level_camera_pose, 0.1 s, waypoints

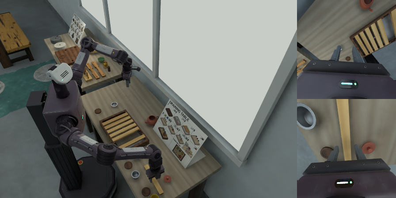R 32 1393 714, 0 100 0, 89 0 46, 50. L -166 1126 1366, 0 100 0, -14 0 -99, 37. Base. Camera 1440, -1 69 73, 100 1 0
R508848429500600500589500546050 L458781592500600500486500401037 B500500500

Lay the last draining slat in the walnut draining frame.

R508852429500600500590500545050 L458781592501600500486500401037
